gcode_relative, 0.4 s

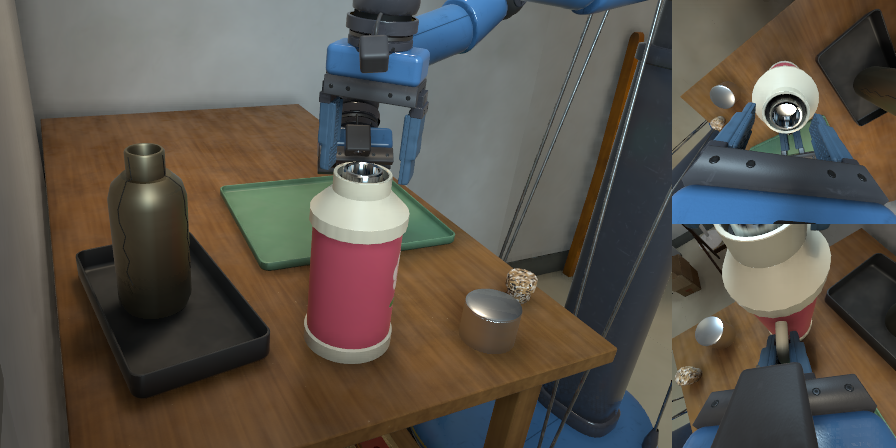R 559 -55 120, 38 60 -70, 84 -55 -2, 18. L 602 3 229, 1 0 -100, 57 -82 0, 76. Base. Camera 1001 454 461, -56 -69 -46, -80 60 7

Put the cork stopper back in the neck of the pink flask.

T1 G91 G1 X0.0 Y0.0 Z0.0 A0.0 B0.0 C0.0 S0.4
T2 G91 G1 X-43.1 Y8.7 Z19.0 A-0.1 B0.2 C-0.1 S76.3
